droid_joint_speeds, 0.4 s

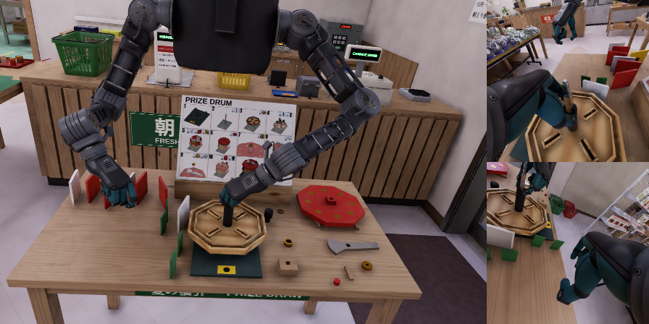R joints 3 24 -2 104 51 -79 -46, 477 -247 972, 0 0 -100, 58 82 0, 29, tips 16 16 107, 16 78 108, 6 44 74, -10 40 66. L joints 38 43 -71 99 87 -45 -15, 396 48 947, -38 -23 -90, -51 86 -1, 14, tips 15 -26 124, 16 -65 125, 7 -45 62, -10 -43 56. Torso joints 528. Base. Camera 1208 -11 1516, -88 9 -47, 5 99 10

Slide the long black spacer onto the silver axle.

[0.00, 0.00, 0.00, 0.00, 0.00, 0.00, 0.00, 0.69, 0.000, 0.000, 0.000, 0.000, 0.000, 0.000, 0.000, 0.000, 0.000, 0.000, 0.000, 0.000, -0.03, 0.00, 0.01, -0.03, 0.07, 0.00, -0.10, 1.00, 0.000, 0.000, 0.000, 0.000, 0.000, 0.000, 0.000, 0.000, 0.000, 0.000, 0.000, 0.000, 0.000, 0.000, 0.000, 0.000]
